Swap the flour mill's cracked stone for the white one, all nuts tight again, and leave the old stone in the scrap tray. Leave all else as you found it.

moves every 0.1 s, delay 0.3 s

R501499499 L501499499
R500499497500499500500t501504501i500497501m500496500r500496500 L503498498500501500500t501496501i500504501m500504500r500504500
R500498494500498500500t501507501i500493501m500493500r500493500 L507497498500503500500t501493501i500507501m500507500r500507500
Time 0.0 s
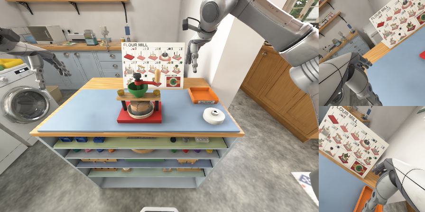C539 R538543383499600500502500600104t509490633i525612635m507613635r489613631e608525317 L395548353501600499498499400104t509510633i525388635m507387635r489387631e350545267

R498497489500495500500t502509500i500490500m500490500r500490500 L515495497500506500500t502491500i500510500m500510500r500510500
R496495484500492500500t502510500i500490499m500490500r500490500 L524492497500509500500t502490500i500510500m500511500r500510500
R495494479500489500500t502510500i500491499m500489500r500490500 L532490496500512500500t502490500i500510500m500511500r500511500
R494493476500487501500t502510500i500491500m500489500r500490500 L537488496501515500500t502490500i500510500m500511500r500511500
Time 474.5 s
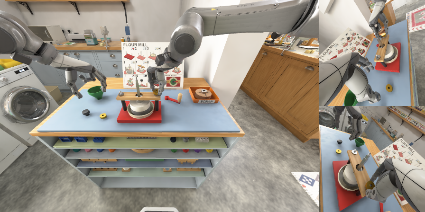C539 R497559351499600500441499581012t515530634i517569635m507548568r489547560e596496310 L432557344500600500425499434070t512492634i526407636m507406635r489457571e358506259

R500499498500519499500t500515496
R501499498500518499500t501515496
R501499498501519500500t500514496
R500499498501519500500t500514496
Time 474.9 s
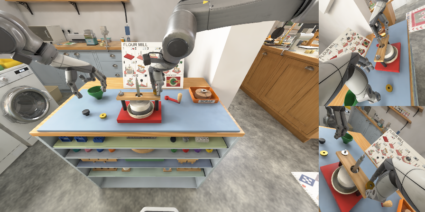C539 R497559351499600499465500594012t515530634i516569635m507548568r489547560e590489308 L432556344500600500425499434070t512492634i526407636m507406635r489457571e358506259

R500499498500519500500t500514496
R500499499500519499500t500514497i502486496
R500499499500518499500t500514497e476490498
R500499499500518499500t500514497
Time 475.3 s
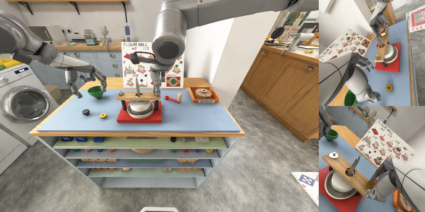C539 R497559351498600500491500600012t515531634i517569635m507548568r489547560e582485307 L432556344500600500425499434070t512492634i526407636m507406635r489457571e358506259

R500499498500519500500t500514496
R500499499500519500500t500514496
R500499499500519500500t500514496
R500499498500519500500t500514496
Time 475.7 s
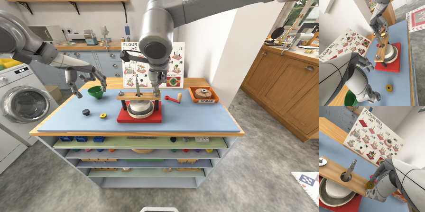C539 R497559351499600500517500598012t515530634i516569635m507548568r489547560e574481306 L432556344500600500425499434070t512492634i526407636m507406635r489457571e358506259

R500500498500519500500t500514496
R500500499500518499500t500514496
R500499499500518499500t499513496
R500499499500519500500t499514497
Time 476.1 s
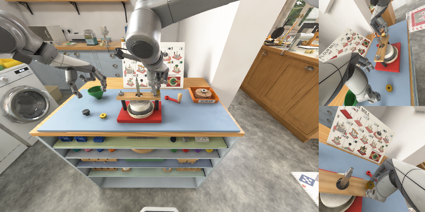C539 R497559351499600501543500590012t515531634i516569635m507548568r489547560e566480306 L432556344499600500425499434070t512492634i526407636m507406635r489457571e358506259

R500500499500519500500t499514497
R500499499500519500500t499514497e480501501
R500499498500519500500t499514496
R500499499500519500500t499514496
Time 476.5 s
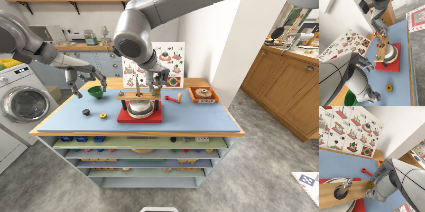C539 R498559351499600501565500576012t515530634i516569635m507548568r489547560e559480307 L432556344499600500425499434070t512492634i526407636m507406635r489457571e358506259

R500499499500518500500t499513496
R500499499500518500500t499513496
R500499499500519500500t499513496
R500500498500519500500t499514496
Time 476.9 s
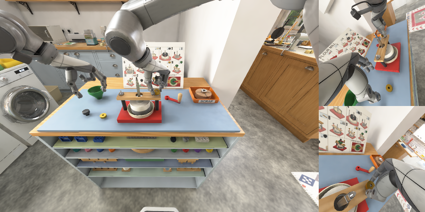C539 R498558351500600501583500556012t515531634i516569635m507548568r489547560e552480307 L432556344500600500425499434070t512492634i526407636m507406635r489457571e358506259

R499500498500515500500t499514496
R499500499499510500500t499513496
Rt499513497
Rt498512497
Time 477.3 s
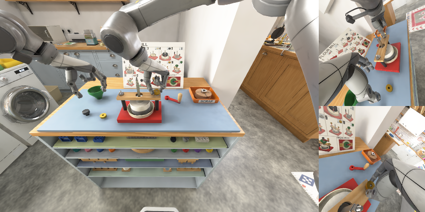C539 R498559350500600502594499534012t515531634i516570635m507548568r489547560e548482308 L432556344500600500425499434070t512492634i526407636m507406635r489457571e358506259

Rt498512497
Rt498513497
Rt499511497i502488496
Rt499504499i501495499
Rt500499500i500500501
Ri499500500
Rt500499500i500500499
Rt500499500
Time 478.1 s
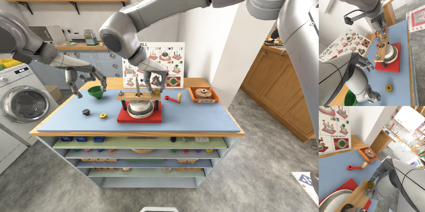C539 R497559350500600501595499530012t515531634i516571636m507548568r489547560e547483309 L432556344500600500425499434070t512492634i526407636m507406635r489457571e358506259

Rt500497500i501501500
R501499498t499494500i500505500m500499503r500499502
Ri500506500m500499506r500498505
Ri500504500m499499509r500499506
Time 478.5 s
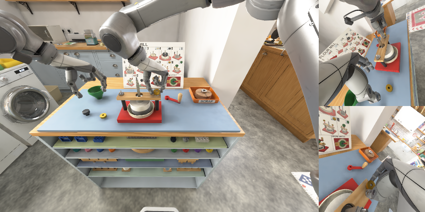C539 R497559350500600501595500530015t515530634i516573635m507548568r489547560e547483309 L432556344500600500425499434070t512492634i526407636m507406635r489457571e358506259

Ri500501500m499499507r500499506
R502499499500496500500i500499500m500500506r500499505
R502499499500489500500m500500502r500498504
R501499499501477500500m500501502r500499503e512492495
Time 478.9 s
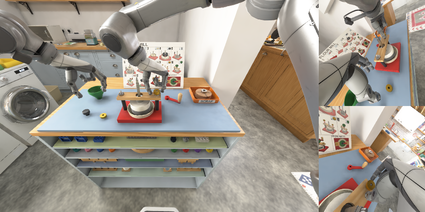C539 R497559350500600501595500530022t514524634i516579635m507547575r489545566e547483309 L432556344500600500425499434070t512492634i526407636m507406635r489457571e359506259

R501499499500465501500
R501498499500458501500
R502498499500456500500m500500501
R502499499501456500500e539499497
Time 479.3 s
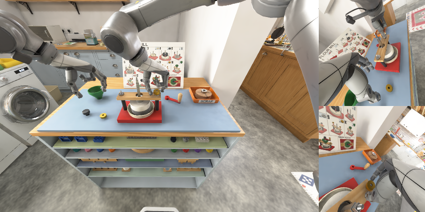C539 R497559350500600501586499551022t514524634i516578635m507547579r489543571e552481307 L432556344500600500425499434070t512492634i526407636m507406635r489457571e359506259

R501499499500456501500
R501499499500456501500
R502499499500456501500
R502499499500456501500e547521504
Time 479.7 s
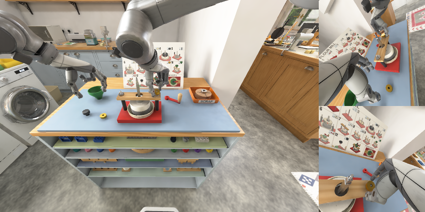C539 R497559351500600501540499592022t514524634i516578635m507547580r489543571e569480306 L432556344500600500425499434070t512492634i526407636m507406635r489457571e358506259

R501499499500457501500
R501499499500457501500
R501499499500457501500
R502499500499465502500
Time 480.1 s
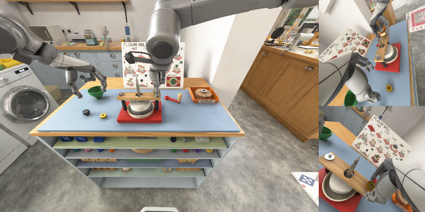C539 R497559351500600500478500598022t514524634i516578635m507547580r489543571e587488307 L432556344500600500425499434070t512492634i526407636m507406635r489457571e358506259

R502500500499477502500
R501500499499488501500
hold
hold
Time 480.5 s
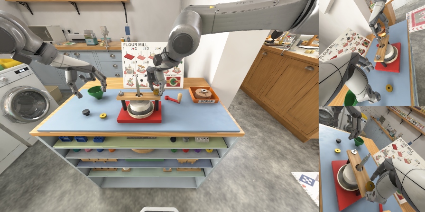C539 R497558351500600500431500572022t514524634i516578635m507547580r489543571e599501311 L432556344500600500425499434070t512492634i526407636m507406635r489457571e358506258

hold
R501499499t500501500i500499500
Rt501504500i500496500
Rt501505500i500495500
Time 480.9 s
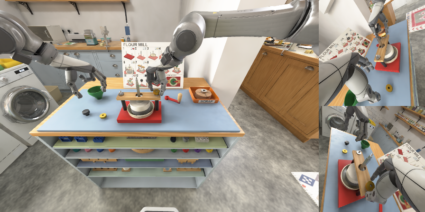C539 R497559351500600499426500568022t514524634i516578635m507547580r489543571e599502312 L432556344500600500425499434070t512492634i526407636m507406635r489457571e358506259

Ri500495500
Rt501504500i500495500
Rt500499500i500495500
Ri500495500
Rt500502500i500498500
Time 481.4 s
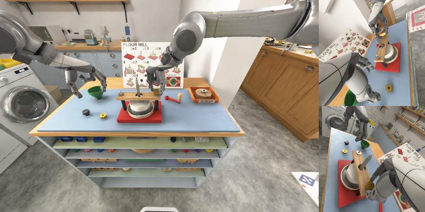C539 R496559351499600499426500568016t515528634i517573636m507547580r489543571e599502312 L432556344500600500425499434070t512492634i526407636m507406635r489457571e358506259

Rt501508499i501494498m500500499r500500499
Rt501510498i501492497m500500496r500500497
Rt501509498
Rt501509498i501491498m500500497r500500497
Rt501509498m500500497r500500497
